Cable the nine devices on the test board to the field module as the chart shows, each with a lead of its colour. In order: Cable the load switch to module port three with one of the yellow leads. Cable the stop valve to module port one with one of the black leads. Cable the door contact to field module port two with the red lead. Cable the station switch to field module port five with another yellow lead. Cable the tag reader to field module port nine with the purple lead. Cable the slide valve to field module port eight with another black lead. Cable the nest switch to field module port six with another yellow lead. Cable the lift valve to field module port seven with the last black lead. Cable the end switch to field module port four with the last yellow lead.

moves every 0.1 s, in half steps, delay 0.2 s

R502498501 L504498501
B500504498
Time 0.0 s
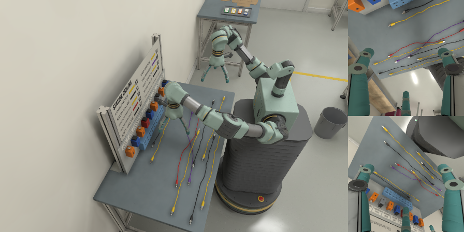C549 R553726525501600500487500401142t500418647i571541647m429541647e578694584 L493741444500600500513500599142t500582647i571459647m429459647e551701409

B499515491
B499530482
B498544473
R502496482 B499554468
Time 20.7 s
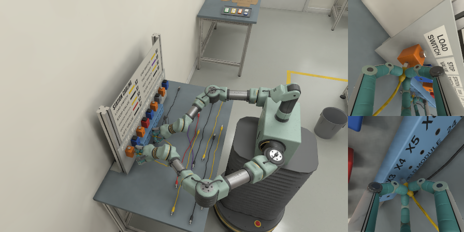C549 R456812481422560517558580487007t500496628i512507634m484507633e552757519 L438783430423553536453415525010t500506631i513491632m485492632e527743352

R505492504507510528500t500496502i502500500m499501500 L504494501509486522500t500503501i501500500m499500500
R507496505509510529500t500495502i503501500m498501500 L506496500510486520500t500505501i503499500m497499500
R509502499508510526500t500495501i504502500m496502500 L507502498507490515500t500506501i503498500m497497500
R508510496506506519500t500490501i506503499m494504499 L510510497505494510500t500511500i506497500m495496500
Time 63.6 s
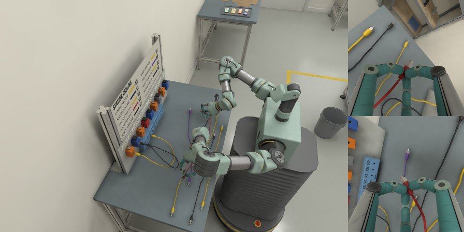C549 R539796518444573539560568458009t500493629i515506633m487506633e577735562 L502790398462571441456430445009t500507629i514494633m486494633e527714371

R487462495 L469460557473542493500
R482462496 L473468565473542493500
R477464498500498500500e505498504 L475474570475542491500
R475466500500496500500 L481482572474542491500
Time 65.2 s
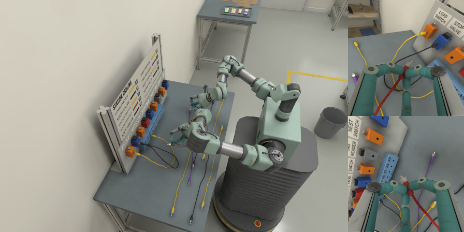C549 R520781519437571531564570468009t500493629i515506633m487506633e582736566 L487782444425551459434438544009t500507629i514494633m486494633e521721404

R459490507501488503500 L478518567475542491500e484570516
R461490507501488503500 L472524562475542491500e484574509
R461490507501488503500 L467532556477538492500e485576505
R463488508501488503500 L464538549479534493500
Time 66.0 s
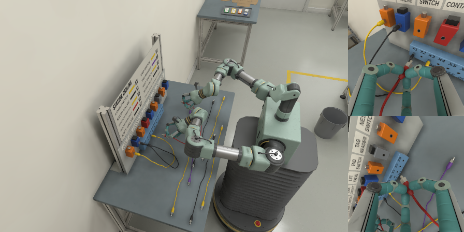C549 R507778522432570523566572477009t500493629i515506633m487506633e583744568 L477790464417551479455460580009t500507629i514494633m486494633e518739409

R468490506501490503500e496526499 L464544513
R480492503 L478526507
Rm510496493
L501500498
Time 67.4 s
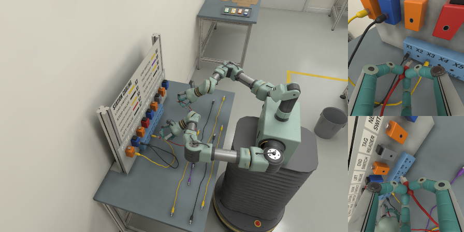C549 R500777523429568519566573482009t500493629i515506633m487506633e582748568 L469800467416551480457460581009t500507629i514494633m486494633e517752411

R487492500500496500500 L480518503
R473490503500492500500 L464536511
R466488507501490503500 L454548516
R463488508501490503500 L454552516
R468488508501490503500 L459548515
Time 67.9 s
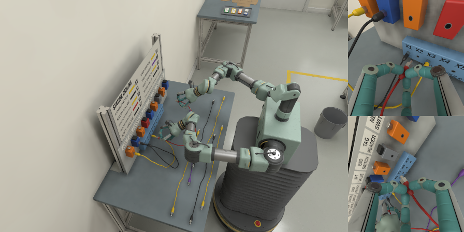C549 R497776524429568517566573483009t500493629i515506633m487506633e582749568 L465803468416551480457460581009t500507629i514494633m486494633e518756413

R473488505501492503500 L466538511
R480490503 L474528508
R485492499 L484518503
hold
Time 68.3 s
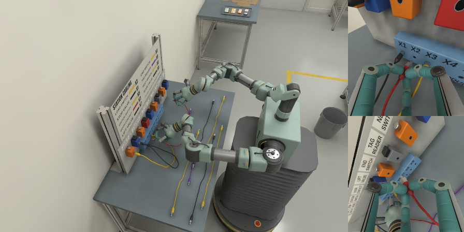C549 R492775525428567514566574487009t500493629i515506633m487506633e581750568 L459811471416551480456460581009t500507629i514494633m486494633e519760416

L496502499
L501498498
hold
hold
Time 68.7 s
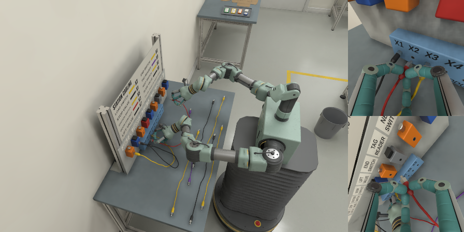C549 R490774525427567514566574488009t500493629i515506633m487506633e581750567 L456813472416551480457460581009t500507629i514494633m486494633e519762417

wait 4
L496496499500498500500
L492496497500496500500
L490496499
hold
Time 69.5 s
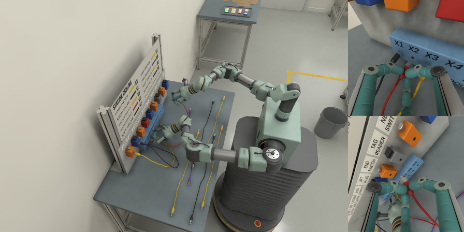C549 R490774525427567514566574488009t500493629i515506633m487506633e581750567 L456813472416551480456460581009t500507629i514494633m486494633e519762417

L496496501
L496496501
L494496500
L494498500
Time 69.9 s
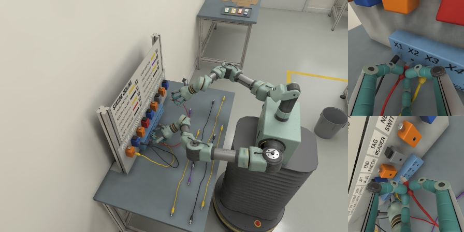C549 R490775525427567514566574488009t500493629i515506633m487506633e581750567 L455813472417551479455460580009t500507629i514494633m486494633e519762418

L494498500502504505500
L494498500504508508500
hold
R501498498 L496496499m511504493
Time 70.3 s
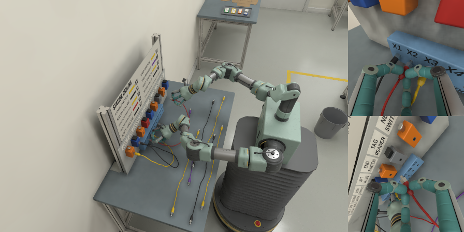C549 R490774525427567514566574488009t500493629i515506633m487506633e581750567 L453813472416550480456460580009t500506629i514493633m486494633e520762419

hold
hold
hold
L498496499502510505500t500497499i487506491m513506491
L498494499505518510500t500492495i481510485m519509485
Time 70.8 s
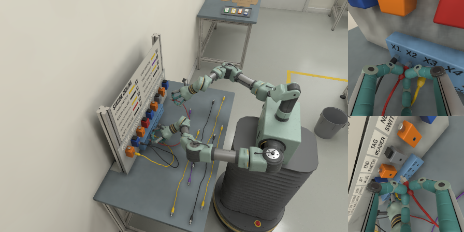C549 R490775525427567514566574488009t500493629i515506633m487506633e581750567 L453813472414549483459458581008t500506629i514493633m486494633e519762417

L498494499508524513500t500490493i479512482m522511482
L500494500508526513500i479512482
L500494500508526513500t500497497i484509487m517508487
L504494501508524513500t500508503i495503495m506502494
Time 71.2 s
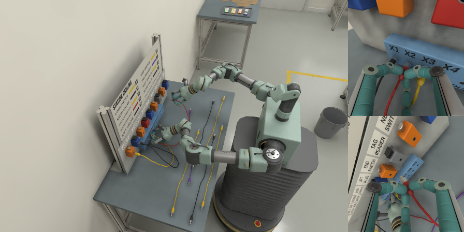C549 R490775525427567514566574488009t500493629i515506633m487506633e581750567 L453813473411545491469454583007t500504627i513492633m486494633e518762413

L504494499505524515500t500516506i504498499m497497498
L508498496506522513500t500517507i505497500m496495499
L505502491t500511503i505496500m496494500
L501508485t500504501i503498501
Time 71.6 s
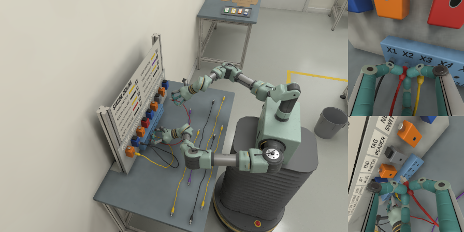C549 R490775525427567514566574488009t500493629i515506633m487506633e581750567 L453812474408539505483449585015t500514631i515492632m485493632e517762406

L496508486i501500500m499499500
L496510488t500494500i496502500m503502500
L496506492
L497502497i496502500m504503501
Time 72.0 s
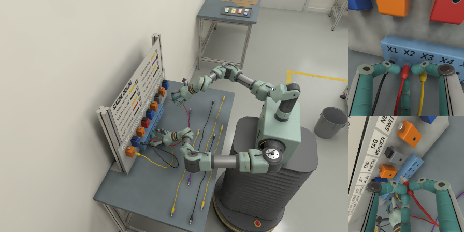C549 R490775525427567514566574488009t500493629i515506633m487506633e581750567 L452814472407536510489448585025t500520633i518490633m482489632e517763402

Lt500496500i496503500m504503500
Lt500501500i496503500m504503500
L501498498i496503500m500500499
L499502497t500500499i499500499m501501499
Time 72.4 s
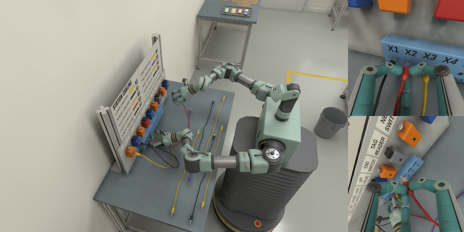C549 R490775525427567514566574488009t500493629i515506633m487506633e581750567 L452814472407536510489448585015t500515633i513492633m486492633e517763402

Lt500493496i492504494m509505494
Lt500487492i486508488m516509488
L501500498i485508488m516509487
L499502497500500500500t500486491i485509487m517510486
